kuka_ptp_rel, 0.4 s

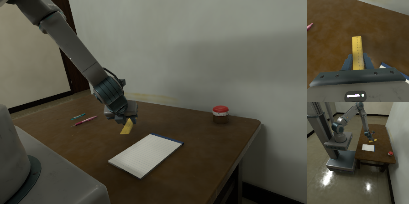R joints -57 60 -32 122 -25 -44 -138, 526 274 512, 54 37 -76, 56 -83 -1, 33. Torso joints 280. Camera 89 -287 807, 69 65 -31, 65 -75 -13

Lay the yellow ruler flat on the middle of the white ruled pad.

PTP_REL {A1 -2.19, A2 0.68, A3 -1.66, A4 10.75, A5 13.25, A6 -3.28, A7 2.22}
GRIP(23.2)
